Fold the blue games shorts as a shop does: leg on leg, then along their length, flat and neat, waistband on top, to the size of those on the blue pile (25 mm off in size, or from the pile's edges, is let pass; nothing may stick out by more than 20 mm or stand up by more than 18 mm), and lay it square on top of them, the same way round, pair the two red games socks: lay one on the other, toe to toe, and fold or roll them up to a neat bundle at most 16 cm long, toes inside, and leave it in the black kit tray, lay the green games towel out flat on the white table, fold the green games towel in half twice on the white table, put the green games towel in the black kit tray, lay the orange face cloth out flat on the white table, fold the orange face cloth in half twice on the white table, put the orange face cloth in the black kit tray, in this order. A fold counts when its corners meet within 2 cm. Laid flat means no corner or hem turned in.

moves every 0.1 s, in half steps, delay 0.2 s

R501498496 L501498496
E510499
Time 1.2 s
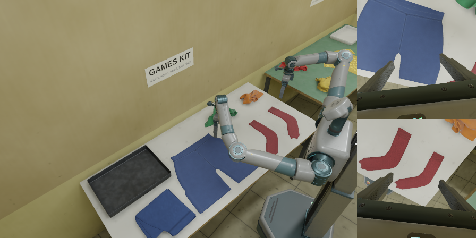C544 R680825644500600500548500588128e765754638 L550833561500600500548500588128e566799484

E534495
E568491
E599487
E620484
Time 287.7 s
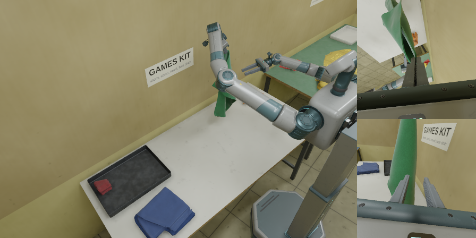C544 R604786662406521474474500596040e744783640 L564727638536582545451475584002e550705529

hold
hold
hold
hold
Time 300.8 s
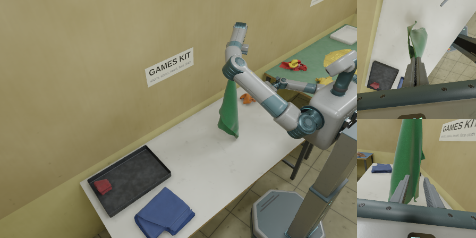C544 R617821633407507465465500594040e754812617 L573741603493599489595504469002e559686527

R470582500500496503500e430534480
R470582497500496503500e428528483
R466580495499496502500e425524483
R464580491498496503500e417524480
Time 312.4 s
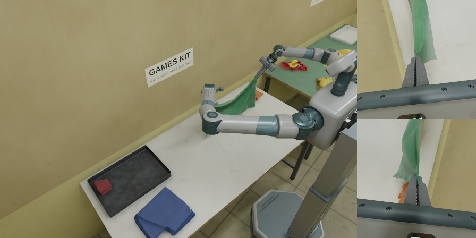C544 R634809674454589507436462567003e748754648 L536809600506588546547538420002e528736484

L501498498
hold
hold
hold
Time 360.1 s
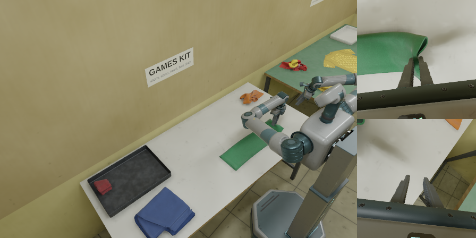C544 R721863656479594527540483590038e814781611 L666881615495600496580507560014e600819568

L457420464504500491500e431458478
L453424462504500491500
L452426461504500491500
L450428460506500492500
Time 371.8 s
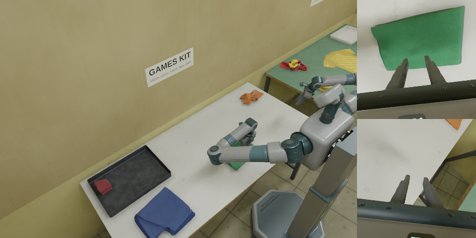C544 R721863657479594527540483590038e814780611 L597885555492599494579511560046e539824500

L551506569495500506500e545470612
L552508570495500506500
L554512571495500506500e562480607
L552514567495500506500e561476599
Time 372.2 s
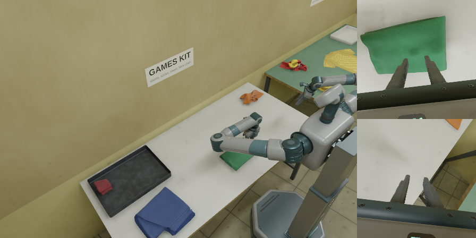C544 R721863657479594527540483590038e814780611 L605886566487599490578516560046e544817520

L547516561495500506500e559484585
L538514546e547494561
L525512529
L513506515502500501500
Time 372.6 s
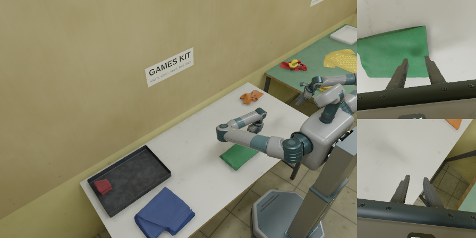C544 R721863657479594527540483590038e814780611 L615889579483598486578522559046e557814540

hold
hold
hold
L500502497
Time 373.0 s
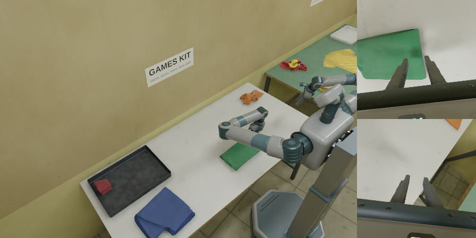C544 R721863656479594527540483590038e814781611 L616890581483598486577522559046e559814542

L501508496
L499518494
L499526494500502500500
L498532493
L498534496
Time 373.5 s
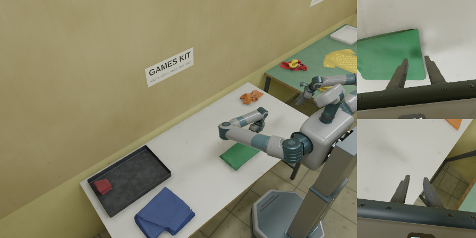C544 R721863657479594527540483590038e814781611 L616891581483598486577522559046e559815542

L498534496
L500532497
L500526497502500501500
L500518497
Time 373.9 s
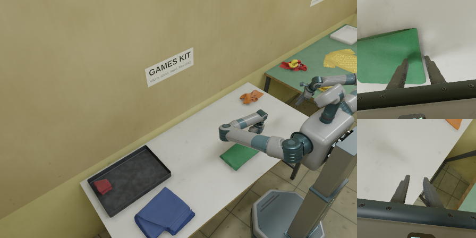C544 R721863656479594527540483590038e814781611 L616897580483597486578522559046e559819541

L500510497
hold
hold
L500502497
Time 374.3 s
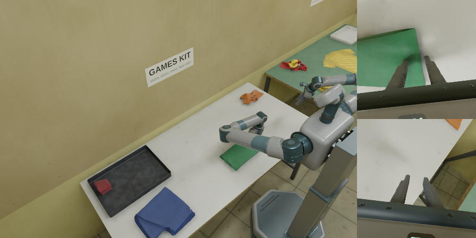C544 R721863656479594527540483590038e814781611 L616901580482597487578523559046e560821540

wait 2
L496500495500500500497
L495500494500500500496
L495500494500500500497
L495500494
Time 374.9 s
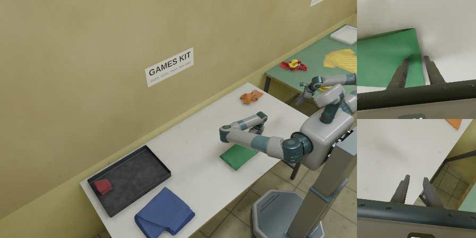C544 R721863656479594527540483590038e814781611 L616901580482597487578523559043e560821540

L495500494501500498497
L493500492
L493500492501500498497
hold
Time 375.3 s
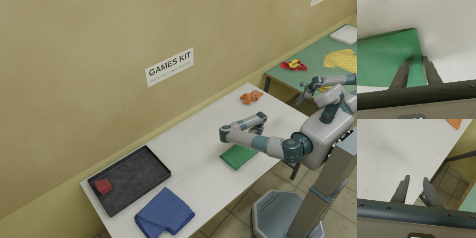C544 R721863657479594527540483590038e814781611 L615901580481597486578523558037e560821540

L495500494500500500497
L495500494
L495502494500500500497
L493502492
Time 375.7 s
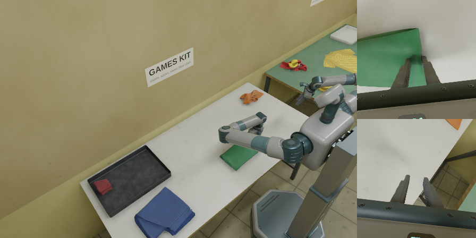C544 R721863656479594527540483590038e814781611 L615900579482597487578523558031e559821539

L493502492500500500497
L493502492
L495502494500500500497
hold
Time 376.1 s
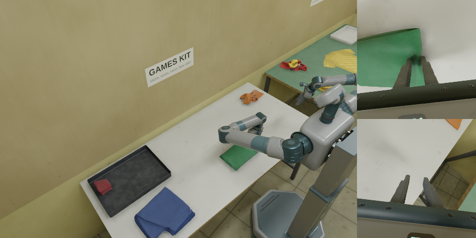C544 R721863656479594527540483590038e814781611 L614900579482597487578523558026e558820538

L498502496500500500497
hold
L498502496501498498497
hold
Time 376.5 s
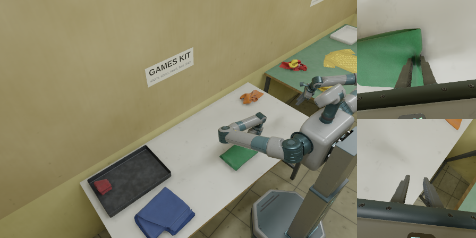C544 R721863656479594527540483590038e814781611 L613900578481597487578523558022e558820538

hold
L500502497500500500500
hold
hold
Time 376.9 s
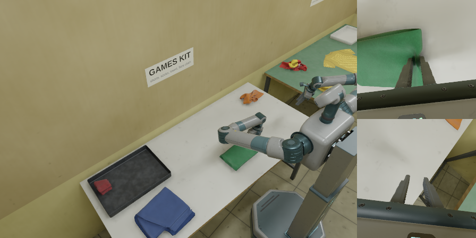C544 R721863656479594527540483590038e814781611 L613900578482597487578522559020e558820538

L498502496500500500494
hold
L498502496500500500494
hold
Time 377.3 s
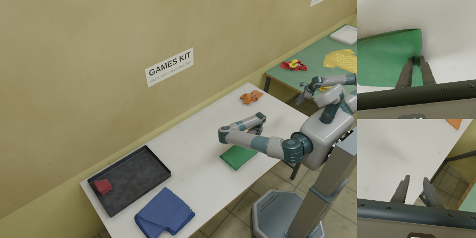C544 R721863656479594527540483590038e814781611 L613900578482597487578523559016e558820538

L498502496500500500495
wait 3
L498502496501500498496
L498498496
L498494496502500497500
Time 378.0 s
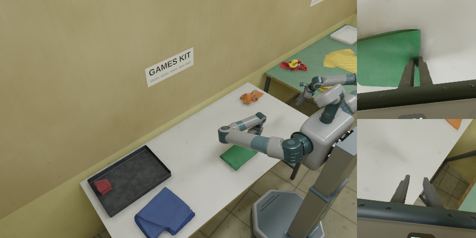C544 R721863656479594527540483590038e814781611 L614900578482597487578523558012e558820538

L496488495502500497504
L496480495504500495500
L495474494505500494504
L495470494505500494500
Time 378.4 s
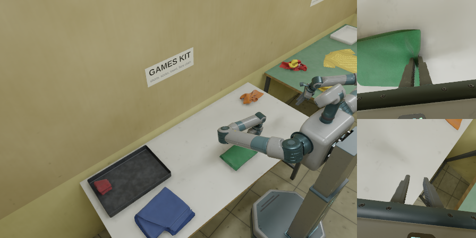C544 R721863656479594527540483590038e814781611 L613899578483598488578521559011e556819537

L493466492505500494504
L493464492505500494500
L492462491e479476484
L490460490502500494500e481472485
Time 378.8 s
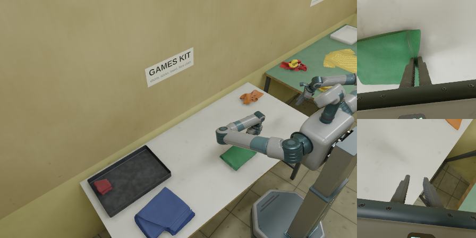C544 R721863656479594527540483590038e814781611 L612894578486599490579517559009e554818534

L487456488
L482452484
L479450481502500497500
L476446479
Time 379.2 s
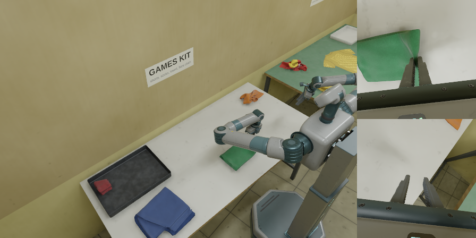C544 R721863657479594527540483590038e814780611 L611888576489599492579513559009e550813531

L474444478502498497500
L471442475
L469442474501500498500
L468442473501500498500
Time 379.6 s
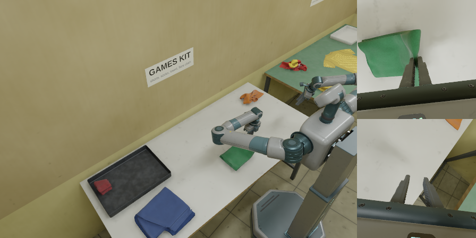C544 R721863656479594527540483590038e814780611 L607879573491599493579511560009e545808527

L468444473502500497500
L468444473
L466446472501502496500
L465446471
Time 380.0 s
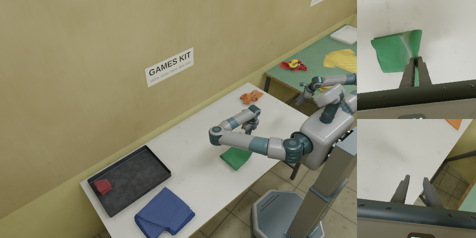C544 R721863657479594527540483590038e814780611 L601869569492600495579509560009e539801518

L463448469501502498500
L461448468501502498500
L458448466501502498500
L455448463501504496500
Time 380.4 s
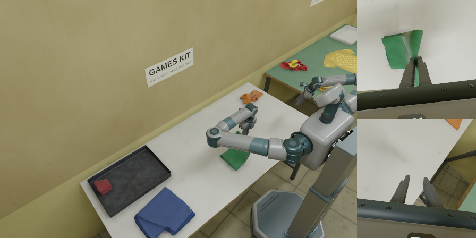C544 R721863657479594527540483590038e814780611 L596861565494600495580508559009e536796512

L455448463e477466435
L454450465e478464436
L455452466501502498500
L457452467501504498500
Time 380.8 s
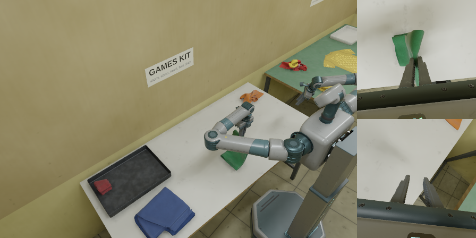C544 R721863656479594527540483590038e814780611 L588852560495600496581506558009e532791502

L460452470501504498500
L463456472503506500500
L464458475503510500500
L465458481506518502500
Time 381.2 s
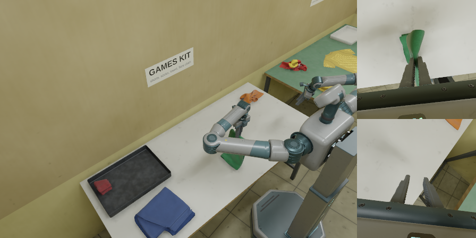C544 R721863656479594527540483590038e814780611 L581844555496600497582505556009e529786492

L465458483506524505500
L464456488507528508500
L462456491507530508500
L460458497507530508500
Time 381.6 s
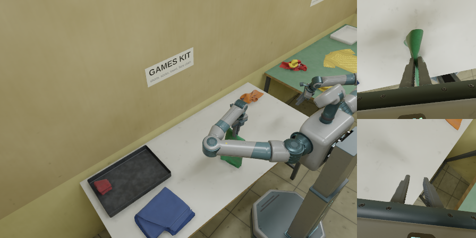C544 R721863656479594527540483590038e814781611 L574836551495600501588504548009e528782482

L460460500507530508500
L459462504508532509500
L460464507508532509500
L463466509508532509500
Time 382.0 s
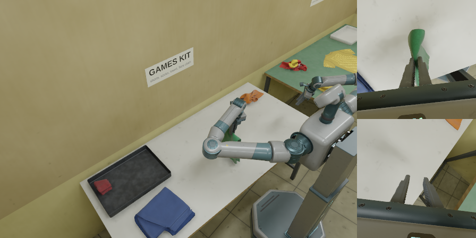C544 R721863656479594527540483590038e814781611 L568830551492600505594506534009e528780478

L464470511508530509500
L468476513508530509500
L471480515508532509500
L471482518506534512500
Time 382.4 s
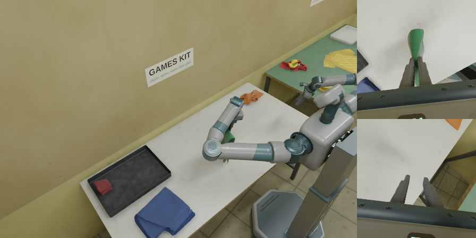C544 R721863656479594527540483590038e814781611 L562825553488599512598510516009e528778473

L471484518505536514500
L471488521503536515500
L470488523502536517500e500494503
L471490525502536517500e501494506
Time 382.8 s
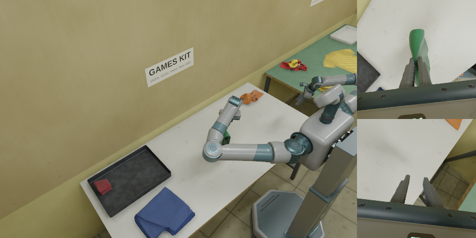C544 R721863656479594527540483590038e814781611 L557822556486597518599515497009e527778472

L471488525502536517500
L471490528502536517500
L470490530502536517500
L470492533502538517500
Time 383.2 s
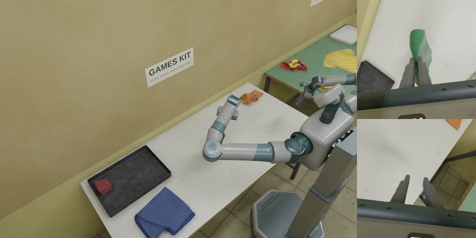C544 R721863656479594527540483590038e814780611 L552820561481596522594524477009e528778472

L470492533502536517500
L473494532502534517500
L477494527502530514500
L481496521502524511500
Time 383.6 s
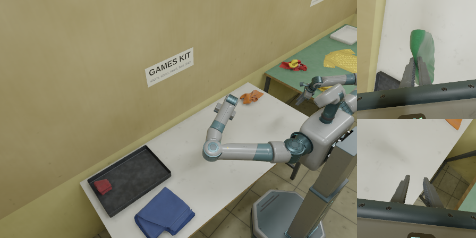C544 R721863656479594527540483590038e814780611 L547819566478593528584533458009e528778473

L488496513502516507500
L492498507502508504500
hold
hold
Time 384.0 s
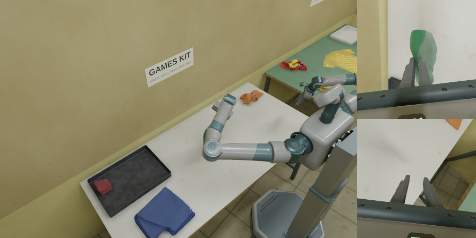C544 R721863656479594527540483590038e814780611 L543819571476591532574539446009e527779473

hold
hold
hold
hold
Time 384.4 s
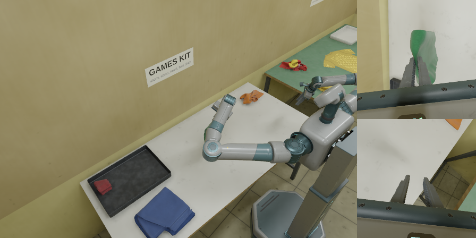C544 R721863656479594527540483590038e814780611 L543819571475591533574539445009e527779473

hold
hold
hold
hold
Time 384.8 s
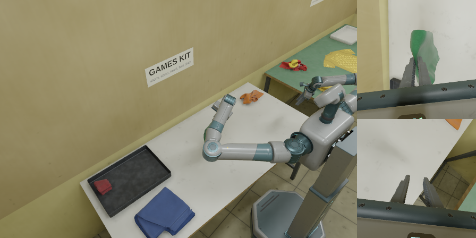C544 R721863656479594527540483590038e814780611 L543819571475591533574539445009e527779473

hold
hold
hold
hold
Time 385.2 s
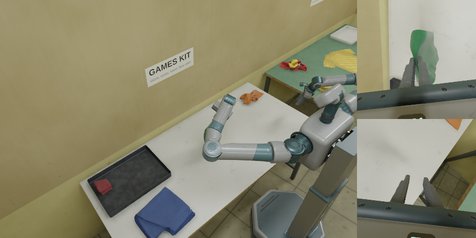C544 R721863656479594527540483590038e814780611 L543819571475591533574539445009e527779473

hold
hold
hold
hold
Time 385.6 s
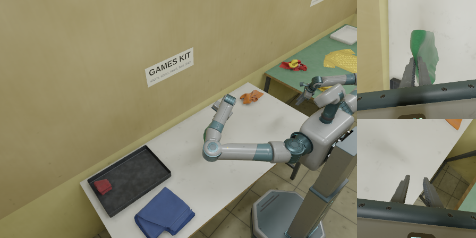C544 R721863656479594527540483590038e814780611 L543819571475591533574539445009e527779473

hold
hold
hold
hold
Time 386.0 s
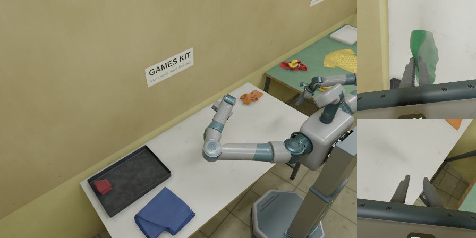C544 R721863656479594527540483590038e814780611 L543819571475591533574539445009e527779473

hold
hold
hold
hold
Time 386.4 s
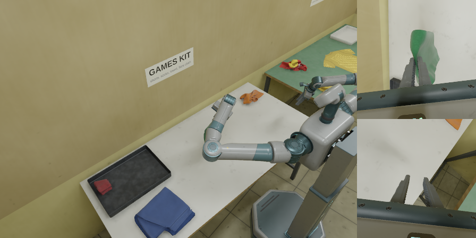C544 R721863656479594527540483590038e814780611 L543819571475591533574539445009e527779473

hold
hold
hold
hold
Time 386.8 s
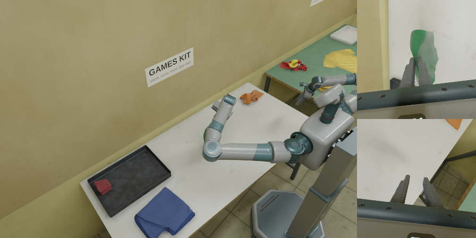C544 R721863656479594527540483590038e814780611 L543819571475591533574539445009e527779473

hold
hold
hold
hold
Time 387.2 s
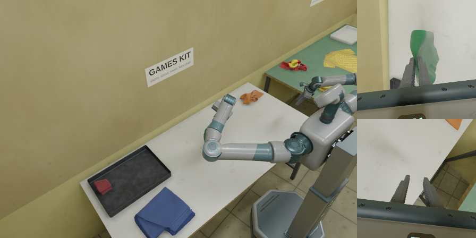C544 R721863656479594527540483590038e814780611 L543819571475591533574539445009e527779473

L498496499500498500500
L497494500500496497500
L492490504499488494500
L487486508497482490500
L482482511497476488500
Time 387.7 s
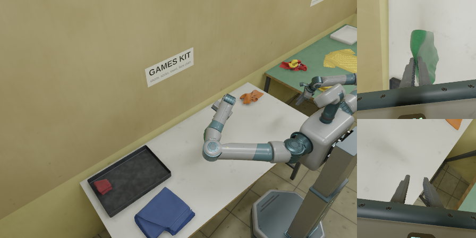C544 R721863656479594527540483590038e814780611 L542818572476592532576538447009e527778474

L476480512495472486500
L475480513495468486500
L475480513497466485500
L474480511498466486500
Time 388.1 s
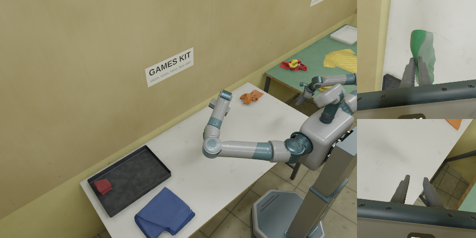C544 R721863656479594527540483590038e814780611 L538816574479594526586531459009e528777479

L474480511498466486500e504486528
L474482511498468486500e505482529
L476484512497468485500
L476484512497468485500
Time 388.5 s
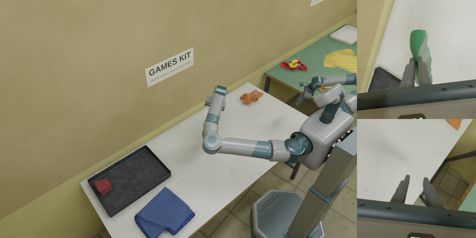C544 R721863656479594527540483590038e814780611 L534813576482596521594523474009e528775483

L474484511497466485500
L476486509498466486500
L476488509498466486500
L476488509500466487500
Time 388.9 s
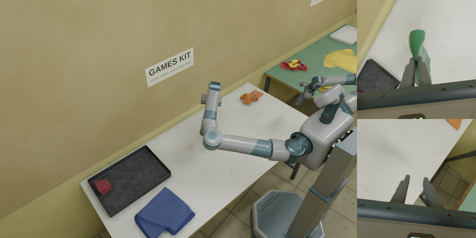C544 R721863656479594527540483590038e814781611 L530811579487598516599514492009e529773488

L476488512500466487500
L474488511502466487500
L476490509502466487500
L476490509502466487500
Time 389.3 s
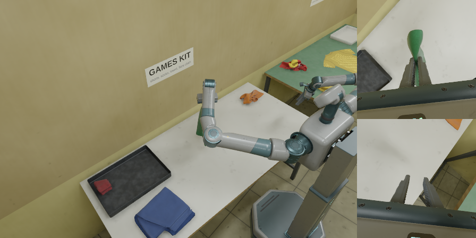C544 R721863656479594527540483590038e814780611 L525809581493599513599505514009e530772493

L476490509501466486500
L474490508500466487500
L474492508501466488500
L476492509501466488500
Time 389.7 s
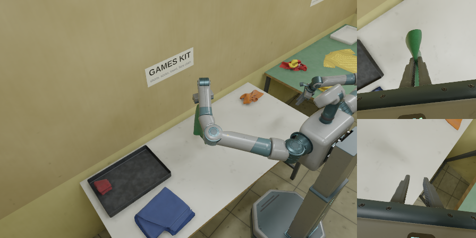C544 R721863656479594527540483590038e814780611 L522808583498599512595498531009e531772495

L477492507502468487500
L478494506502470487500
L479496504501472488500
L483496502500478493500
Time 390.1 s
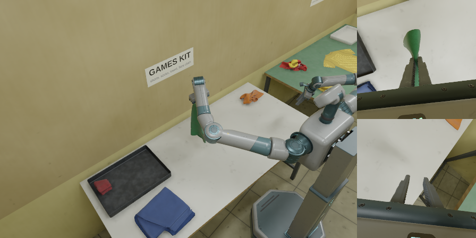C544 R721863656479594527540483590038e814780611 L517807585503599513587491549009e532771498

L489496502501484496500
hold
hold
hold
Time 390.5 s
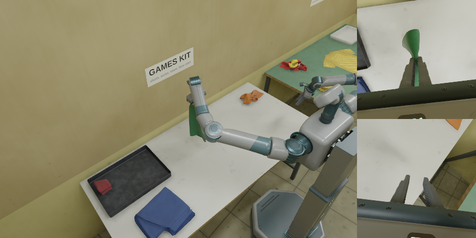C544 R721863656479594527540483590038e814780611 L514806586506599514579487559009e532771500

hold
hold
hold
B500502500
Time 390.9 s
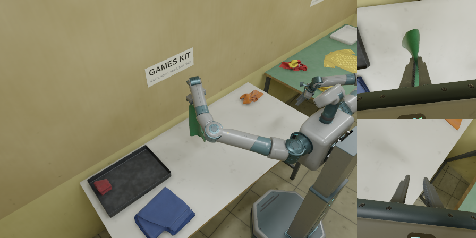C544 R721863656479594527540483590038e814780611 L514806586506599514579486560009e532771500

B500508500
B500515500
L495500494500500497500 B500522500
B500529501
